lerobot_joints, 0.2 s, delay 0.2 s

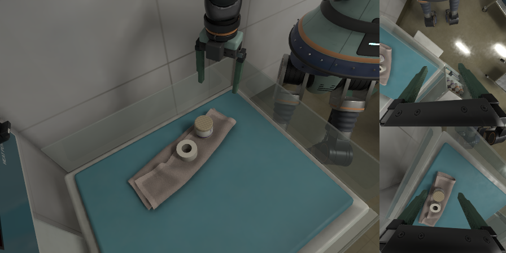R joints 106 79 -87 106 98 -108 42, 372 -409 167, 0 -1 -100, 25 97 -1, 80. L joints 133 4 -103 69 133 -98 63, 411 -8 304, 0 0 -100, 0 100 0, 80. Torso joints 318. Camera 791 -361 573, -55 -18 -81, -21 97 -7
{"right_j1.pos": 106.3, "right_j2.pos": 78.7, "right_j3.pos": -87.0, "right_j4.pos": 105.6, "right_j5.pos": 97.7, "right_j6.pos": -107.7, "right_j7.pos": 42.5, "right_grip.pos": 100, "left_j1.pos": 132.6, "left_j2.pos": 4.4, "left_j3.pos": -102.8, "left_j4.pos": 69.4, "left_j5.pos": 132.6, "left_j6.pos": -97.6, "left_j7.pos": 63.0, "left_grip.pos": 100, "t1.pos": 318.2}

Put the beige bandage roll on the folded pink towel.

{"right_j1.pos": 107.6, "right_j2.pos": 79.9, "right_j3.pos": -85.2, "right_j4.pos": 109.3, "right_j5.pos": 100.3, "right_j6.pos": -110.3, "right_j7.pos": 45.7, "right_grip.pos": 100, "left_j1.pos": 132.6, "left_j2.pos": 4.4, "left_j3.pos": -102.8, "left_j4.pos": 69.4, "left_j5.pos": 132.6, "left_j6.pos": -97.6, "left_j7.pos": 63.1, "left_grip.pos": 100, "t1.pos": 318.2}
